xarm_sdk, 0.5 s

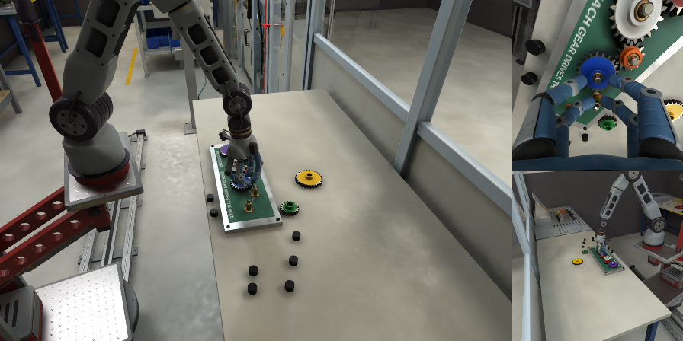R 662 -218 905, 5 -9 -99, 91 41 0, 29, tips 19 -22 145, 18 23 146, -18 11 144, -18 -12 143. Base. Camera 358 -970 1548, 33 73 -60, 91 -41 0
arm.set_servo_cartesian([661.7, -218.4, 905.2, 179.8, 6.0, 114.1])
arm.set_gripper_position(196)
arm.move_thumb(18.9, -22.3, 145.4)
arm.move_index(18.4, 22.8, 145.8)
arm.move_middle(-18.4, 11.4, 143.5)
arm.move_ring(-18.4, -12.0, 143.2)
base.move(0.0, 0.0, 0.0)

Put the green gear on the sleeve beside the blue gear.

arm.set_servo_cartesian([692.6, -258.8, 929.3, 179.8, 6.1, 126.5])
arm.set_gripper_position(216)
arm.move_thumb(18.9, -24.3, 146.1)
arm.move_index(18.4, 24.8, 146.4)
arm.move_middle(-18.4, 23.2, 146.2)
arm.move_ring(-18.4, -24.0, 146.5)
base.move(0.1, 0.2, 0.0)
